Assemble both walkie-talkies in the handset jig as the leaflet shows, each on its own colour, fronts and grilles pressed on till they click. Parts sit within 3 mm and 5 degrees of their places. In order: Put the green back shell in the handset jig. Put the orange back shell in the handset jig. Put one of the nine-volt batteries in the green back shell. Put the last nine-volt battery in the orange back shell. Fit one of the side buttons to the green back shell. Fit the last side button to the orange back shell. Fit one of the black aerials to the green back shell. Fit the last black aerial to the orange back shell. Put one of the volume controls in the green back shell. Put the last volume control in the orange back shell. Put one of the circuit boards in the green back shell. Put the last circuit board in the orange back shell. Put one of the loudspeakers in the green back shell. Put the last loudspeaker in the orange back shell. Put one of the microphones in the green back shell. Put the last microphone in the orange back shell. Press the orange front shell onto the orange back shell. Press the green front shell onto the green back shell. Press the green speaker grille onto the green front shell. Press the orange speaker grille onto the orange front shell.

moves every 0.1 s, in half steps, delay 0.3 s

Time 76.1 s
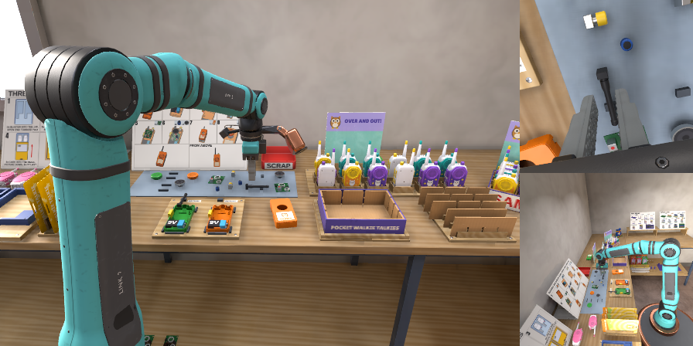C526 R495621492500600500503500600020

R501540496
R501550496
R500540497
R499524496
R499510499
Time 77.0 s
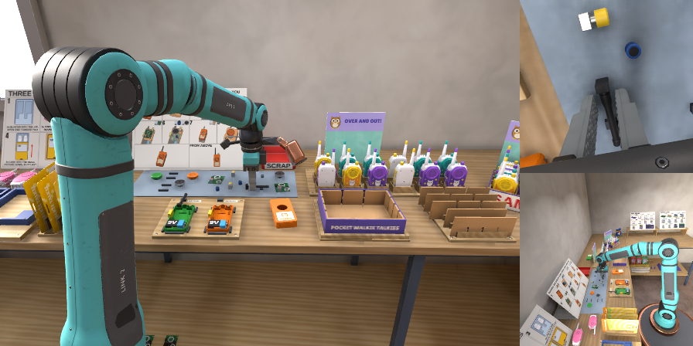C526 R495630492500600500503500600020

hold
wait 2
R499484499
R497468497500496500500
R490440487500484500500
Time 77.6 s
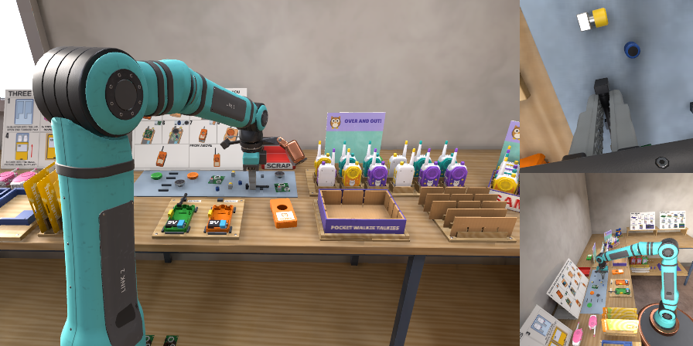C526 R495630492500600500504500600009

R482424476500466500500
R472432463500446500500
R463456455500432500500
R459480450500424500500
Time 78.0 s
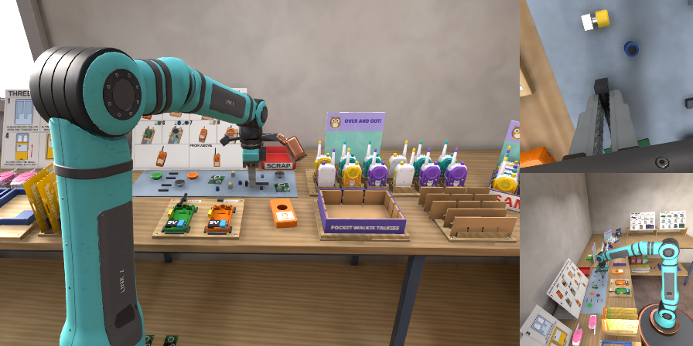C526 R495626492500600500501500600009

R456492448501422501500
R455496449501422501500
R456498448501422501500
R456496448500422500500
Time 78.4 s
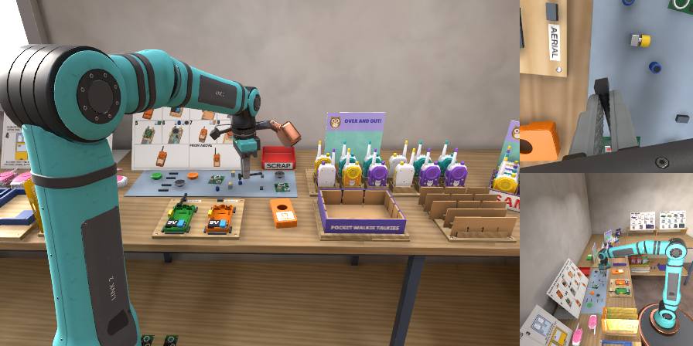C526 R489618485500600499465501594009

R456498448500420500500
R456498448500422500500
R458500449500422500500
R461508452499428501500
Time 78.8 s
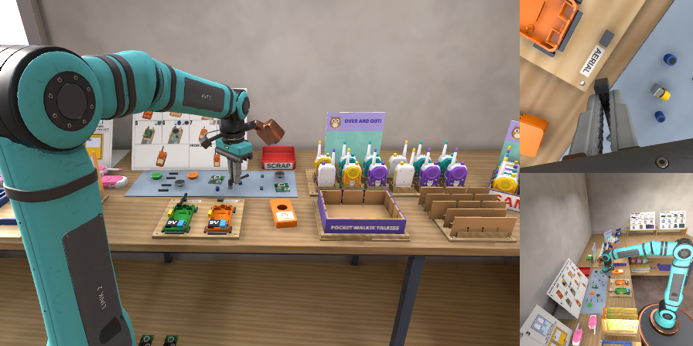C526 R482617477500600500426500568009

R465516456500436503500
R473530467500452503500
R482538479501470501500
R492530489500486500500
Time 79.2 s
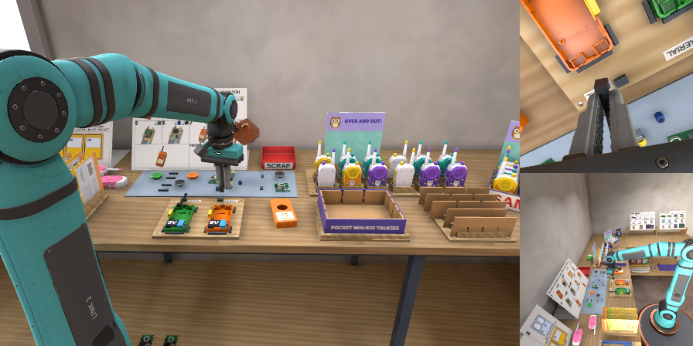C526 R474618468501600500404501527009

R496516496500494500500
hold
hold
hold
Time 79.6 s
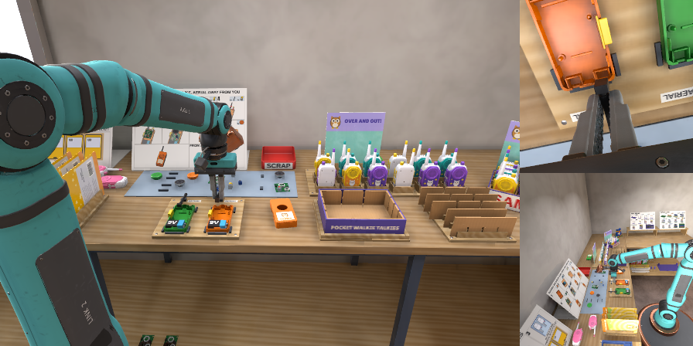C526 R471624464500600500400500505009

R500502497503498497500
R499506496504496496500
R499510496
R500512497503498497500
R500516497
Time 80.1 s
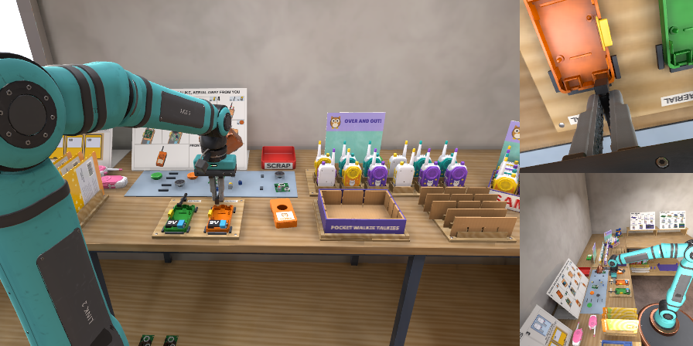C526 R471624464500600500400500504009

R500516497
R499512499
hold
hold
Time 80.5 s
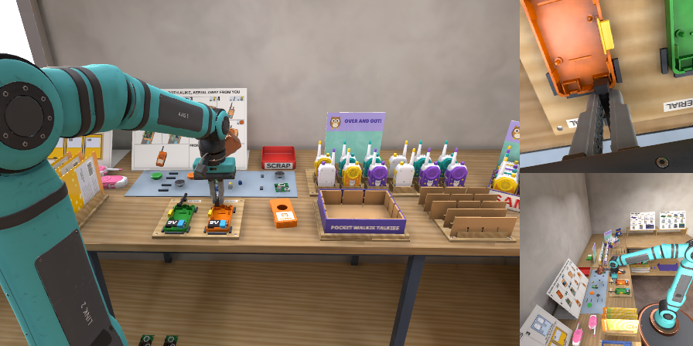C526 R471627464502600501400502502009

hold
R499498499500500500515
R499498499500500500504
hold
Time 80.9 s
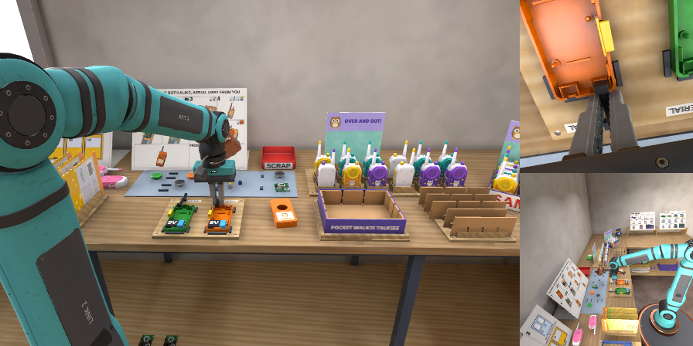C526 R471628464502600501400502502009

hold
R500498497
hold
hold
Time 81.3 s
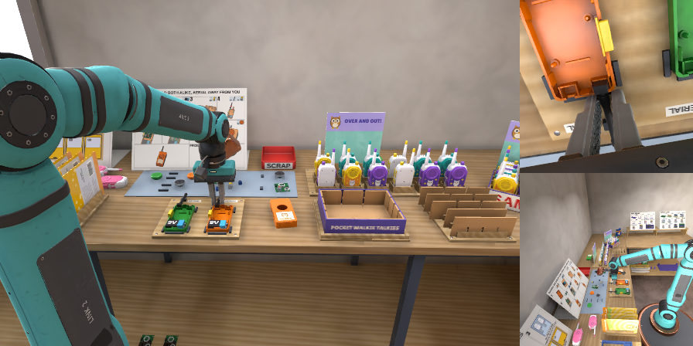C526 R471628464502600501400502502013

hold
R500472497
R501448504501500499505
R504432533507500499500
R507436566514500500500
R512454600518498501500
R514470619523498503500
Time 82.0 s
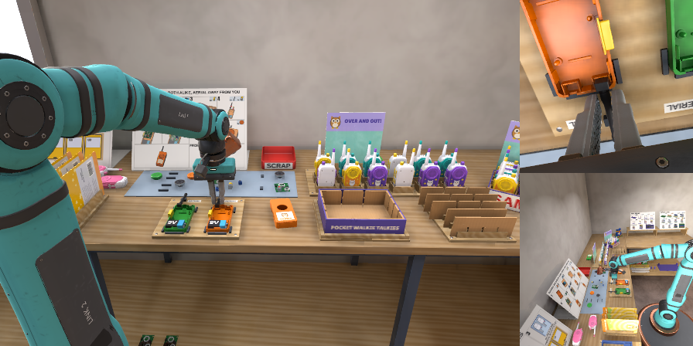C526 R471625464502600501400502502018

R515484629524498501500
R515492632527500502506
R515498629527500502500
R514500624527500502500
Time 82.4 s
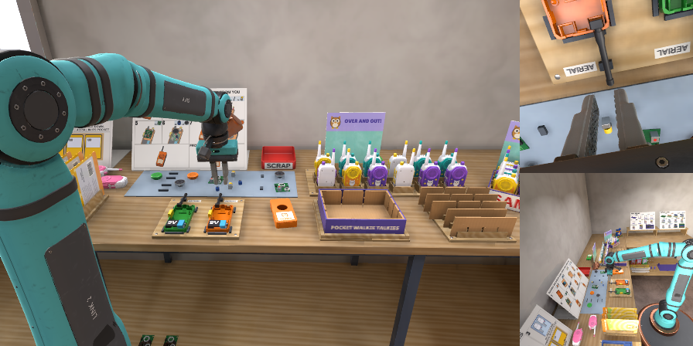C526 R473616478502599510400502502018

R512506620525498500500
R512512612524498499500
R510524589520498500500
R507528564514500500503
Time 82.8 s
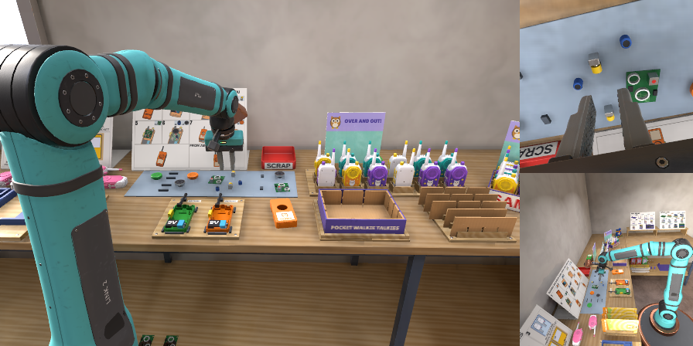C526 R475616501501597525400500502024

R503522534508500500500
R500512514
R499502501503500500496
hold
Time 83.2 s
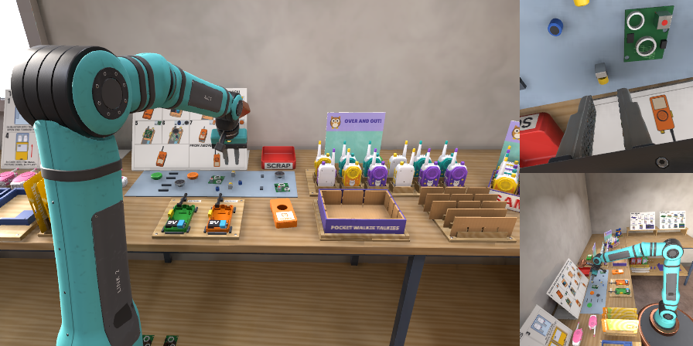C526 R477620517500594535400500501024

hold
hold
hold
R503518497500502500500
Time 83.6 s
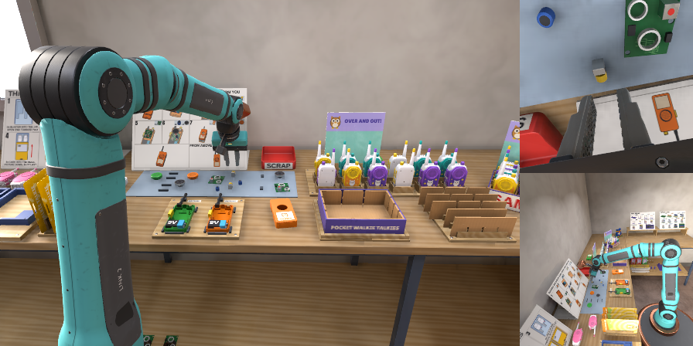C526 R477621519500593537400500501023

R503536497500506500500
R503546497
R501536499
R500520497
hold
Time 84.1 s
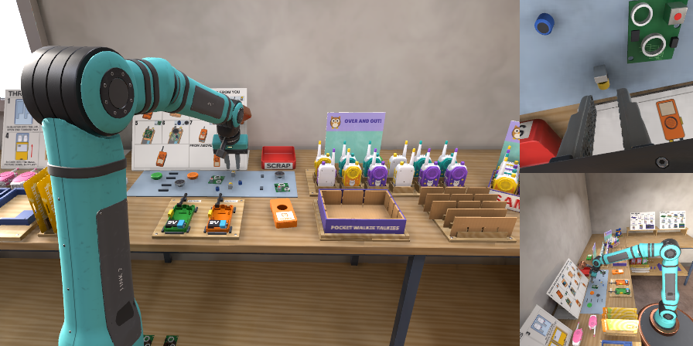C526 R478625519501593537400500503023

hold
R499496499500500500485
hold
hold
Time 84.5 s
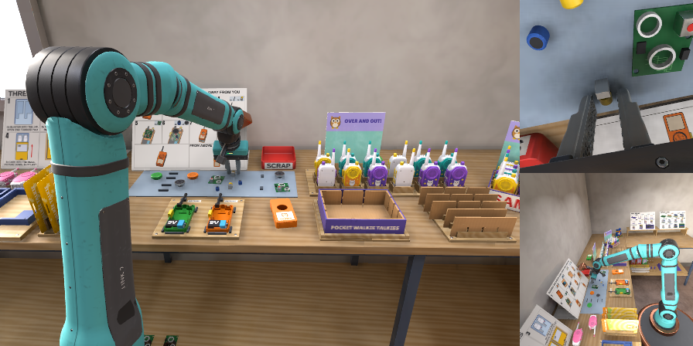C526 R478629519501593537400500503023

R500498497
hold
R500498497501500499496
hold
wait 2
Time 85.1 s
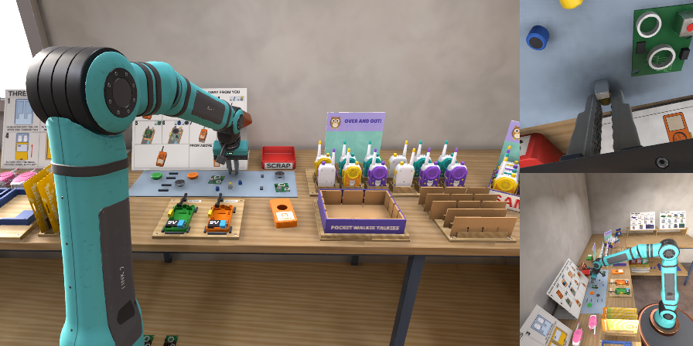C526 R478629519501593537400500503011

R499484499
R497468494
R487444473
R473432445
R458438412
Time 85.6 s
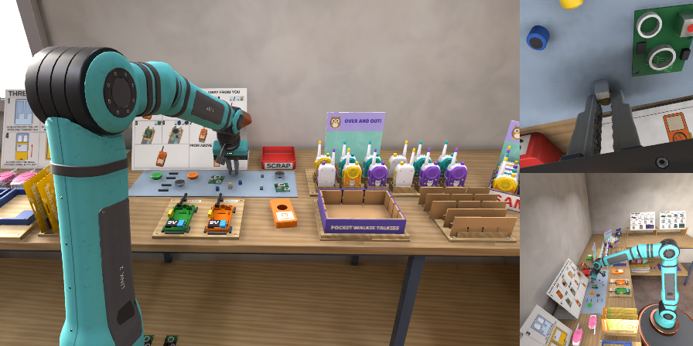C526 R478629519502593537400501503011

R449454392
R444474381
R442486380
R441494381
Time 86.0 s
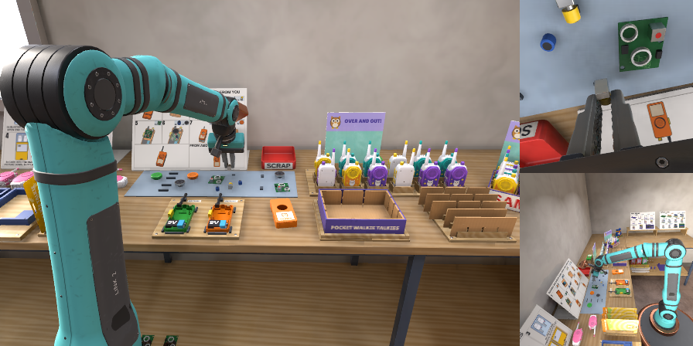C526 R474620512502593538400501503011

R442498382
R445502385
R448506391
R452512401
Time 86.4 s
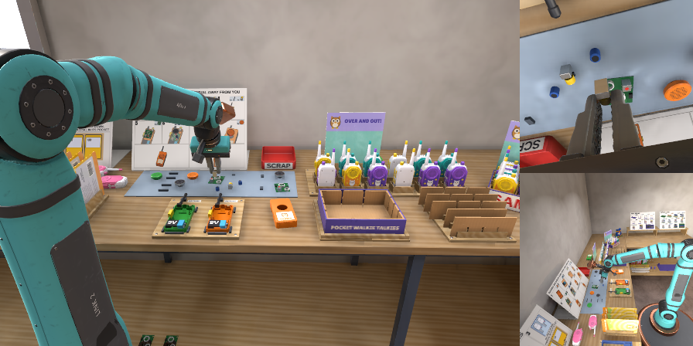C526 R465617492502592538400501503011

R456518411
R466528432
R476534453
R487526476
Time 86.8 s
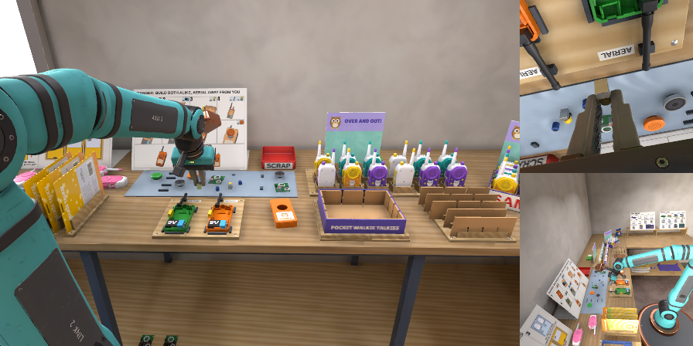C526 R456618474502593538400501503011

hold
hold
hold
hold
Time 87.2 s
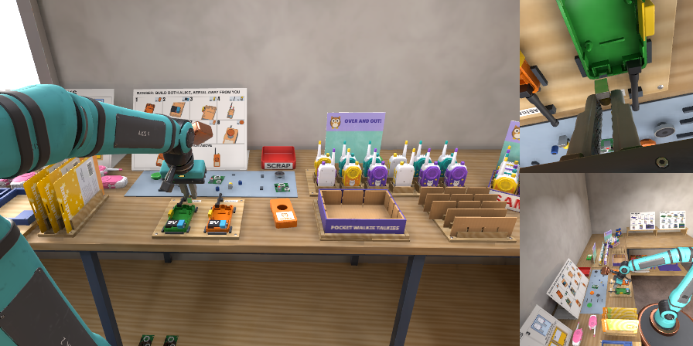C526 R451623465502593538400501503011

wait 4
R499504499501500501500
R499510499
R499514499
R499514501501500501500
R499514501
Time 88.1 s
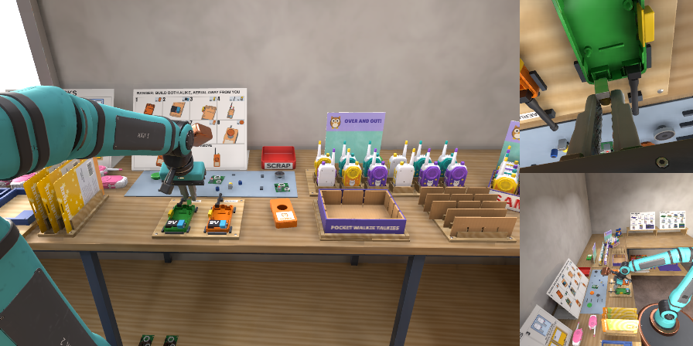C526 R451624464501593538400500503011

R499512501
R499508501
hold
hold
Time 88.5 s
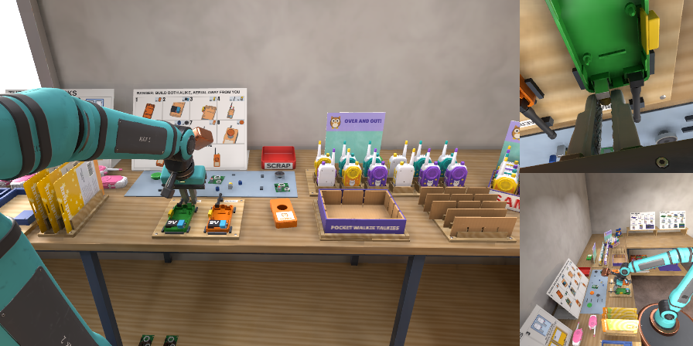C526 R451627465501592538400499503011

hold
R500500500500500500515
R500500500500500500504
hold
hold
